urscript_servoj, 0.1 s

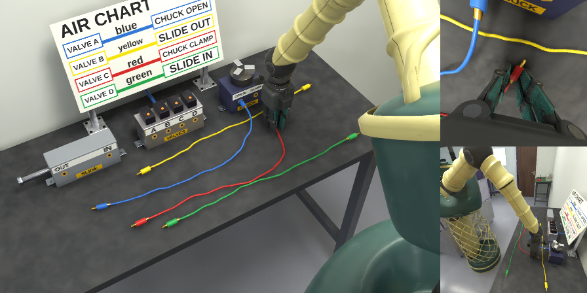R joints 121 38 -3 90 -34 -29 12, 698 -582 18, 0 0 -100, -29 -96 0, 22. Torso joints 780. Base. Camera 60 306 1131, 47 -47 -75, -73 -69 -2
servoj([2.1049, 0.6558, -0.0517, 1.5721, -0.5850, -0.5034, 0.2116])
rq_move(204)
set_torso([0.780])
set_base([0.000, 0.000, 0.0000])

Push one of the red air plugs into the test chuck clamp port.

servoj([2.0993, 0.6568, -0.0482, 1.5684, -0.5840, -0.5032, 0.2107])
rq_move(227)
set_base([0.000, 0.000, -0.0001])
